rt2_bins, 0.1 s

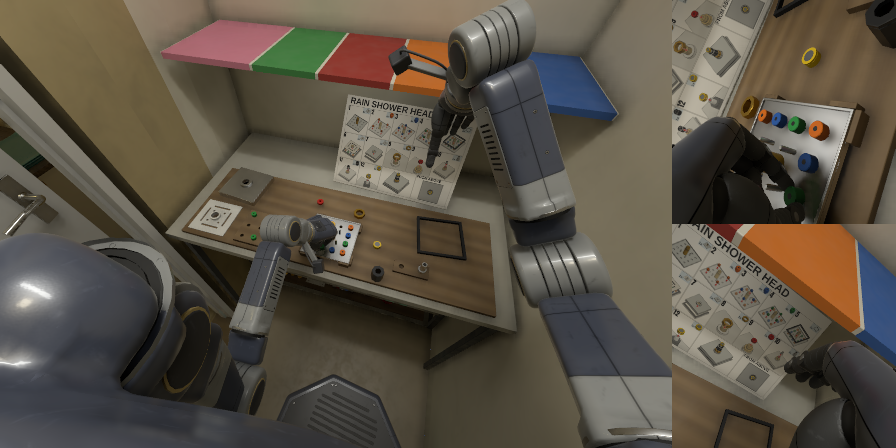R 591 16 372, 0 0 -100, 100 0 0, 96, tips 15 -12 123, 21 106 124, 4 106 125, -13 107 122, -28 104 102. L 467 229 43, 11 18 -98, -87 50 -1, 4, tips 15 -33 124, 16 -59 125, 7 -45 63, -11 -43 56, -22 -42 51. Camera 101 29 689, 56 24 -79, 39 -92 0

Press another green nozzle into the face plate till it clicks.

0 128 128 128 128 128 128 0 128 128 128 128 128 128 128 128 128 128 128 128 128 128 128 128 128 128 128 128 128 255 128 128 128 128 128 128 128 128 128 128 128 128 128 128 128
